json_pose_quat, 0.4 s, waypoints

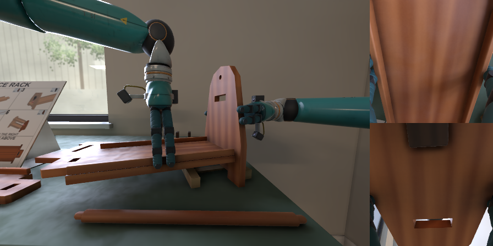R 487 -159 152, -12 99 -5, -99 -12 0, 126, tips 0 -80 142, 12 82 141, -12 77 144. L 468 0 75, 2 -1 -100, 99 12 1, 126, tips 0 76 144, 12 -78 144, -12 -78 145. Base. Head -9 6. Camera 179 -14 160, 98 -15 -10, -15 -99 0
{"right": {"position": [0.487, -0.159, 0.152], "rotation": [0.459, -0.542, 0.480, 0.514], "gripper": 0.126, "thumb": [0.000, -0.080, 0.142], "index": [0.012, 0.082, 0.141], "middle": [-0.012, 0.077, 0.144]}, "left": {"position": [0.468, 0.000, 0.075], "rotation": [0.009, 0.664, 0.747, 0.001], "gripper": 0.126, "thumb": [0.000, 0.076, 0.144], "index": [0.012, -0.078, 0.144], "middle": [-0.012, -0.078, 0.145]}, "base": [0.000, 0.000, 0.000], "head": [-0.150, 0.100]}

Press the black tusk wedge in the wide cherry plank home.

{"right": {"position": [0.488, -0.162, 0.149], "rotation": [0.455, -0.543, 0.483, 0.514], "thumb": [0.000, -0.051, 0.151], "index": [0.012, 0.060, 0.149], "middle": [-0.012, 0.055, 0.151]}, "left": {"position": [0.468, 0.000, 0.076], "rotation": [0.010, 0.662, 0.749, 0.001], "thumb": [0.000, 0.081, 0.142], "index": [0.012, -0.083, 0.141], "middle": [-0.012, -0.083, 0.142]}, "base": [0.000, 0.000, 0.001]}
